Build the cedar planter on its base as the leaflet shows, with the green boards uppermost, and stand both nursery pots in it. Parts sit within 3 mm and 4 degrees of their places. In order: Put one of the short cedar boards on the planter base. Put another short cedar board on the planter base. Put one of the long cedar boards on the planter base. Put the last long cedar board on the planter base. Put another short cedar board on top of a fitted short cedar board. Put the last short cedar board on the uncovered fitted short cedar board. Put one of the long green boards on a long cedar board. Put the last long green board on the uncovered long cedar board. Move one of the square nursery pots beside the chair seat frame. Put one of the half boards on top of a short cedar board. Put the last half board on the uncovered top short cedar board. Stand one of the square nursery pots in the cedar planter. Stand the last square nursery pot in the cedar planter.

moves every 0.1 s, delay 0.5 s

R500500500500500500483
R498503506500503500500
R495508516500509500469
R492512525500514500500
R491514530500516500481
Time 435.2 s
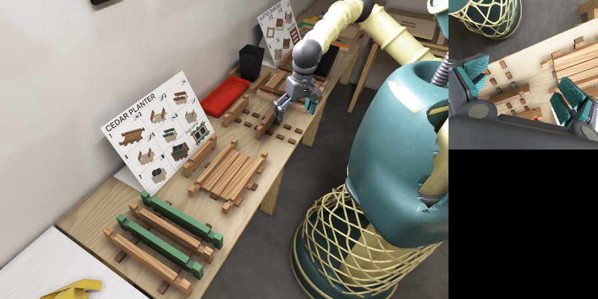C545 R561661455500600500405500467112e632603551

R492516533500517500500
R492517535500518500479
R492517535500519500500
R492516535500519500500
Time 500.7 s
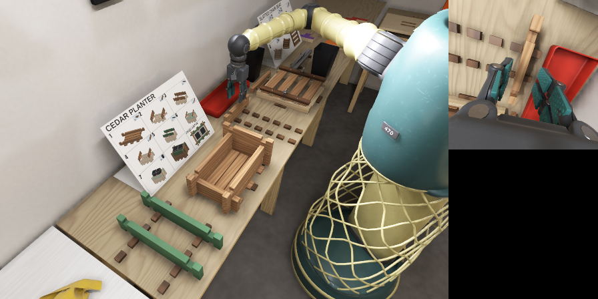C545 R512686521500600500415500552047e601630603

R501526499
R501523499
R501519499
R500512500
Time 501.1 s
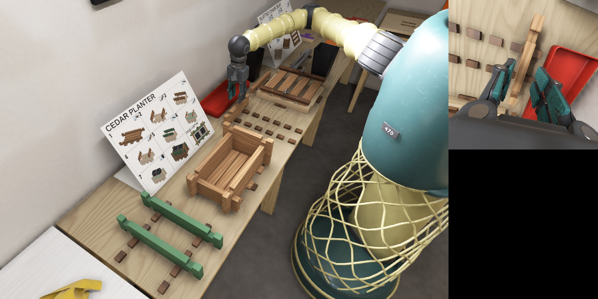C545 R513688521500600500415500552039e601630603

hold
hold
R501499499500500500461
hold
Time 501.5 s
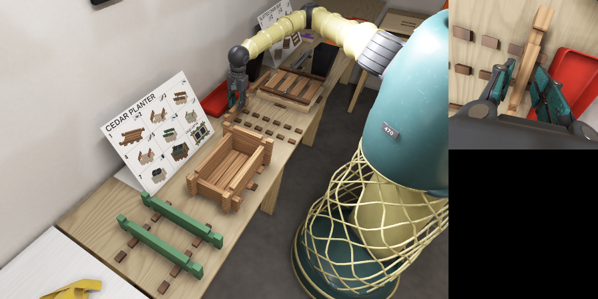C545 R513700521500600500415500552039e600629603

hold
hold
hold
hold
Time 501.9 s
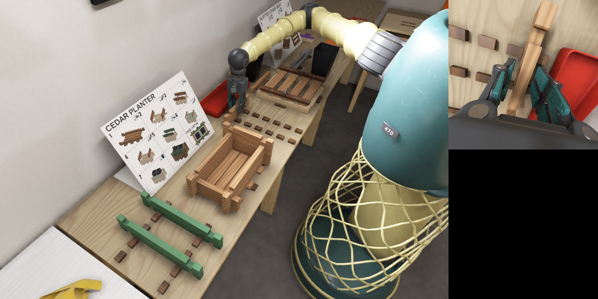C545 R513701521500600500415500552037e600629603

R499483498
R498466495500499500500
R497457485500495500500
R495454474500491500500
R494452470501489500500
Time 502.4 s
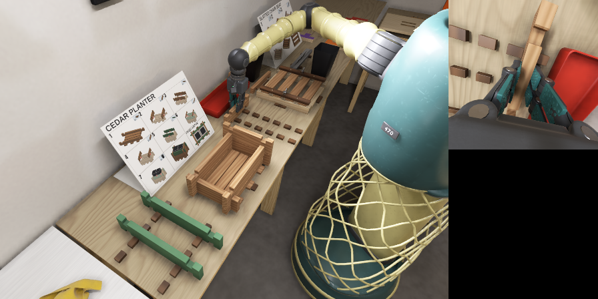C545 R513701521500600500415500552019e600629603

R494454469500489499500
R494456467500488499500
R493460465500487500500
R493473460500485500500
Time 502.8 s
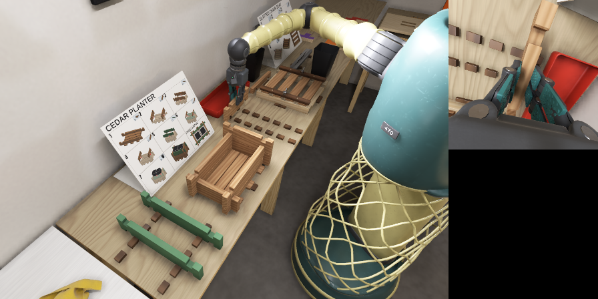C545 R512687517500600500412500548018e598629602

R493485455500483500500
R492494451500482500500
R491498449499481500500
R491499448499481500500e456477468
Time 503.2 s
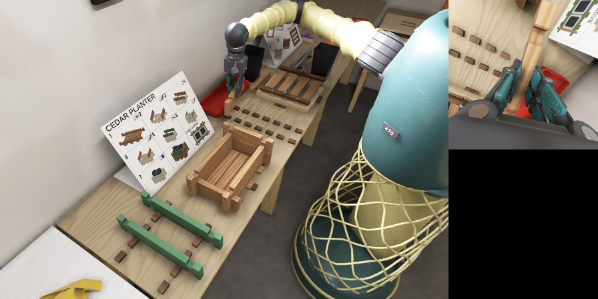C545 R509667503500600501405500531018e584622598

R492498448499482500500
R492499449499481500500
R491500450499481500500
R491501449499481500500
